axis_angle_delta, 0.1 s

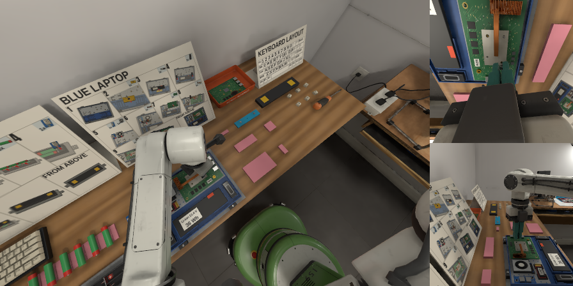R 612 143 61, 0 0 -100, 97 23 0, 7. Base. Head -35 68. Camera 489 162 569, 31 -22 -93, -57 -82 0

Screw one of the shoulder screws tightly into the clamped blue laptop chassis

position: 0.0 0.0 -0.5; gripper: 0.0
base: 0.0 0.0 0.0
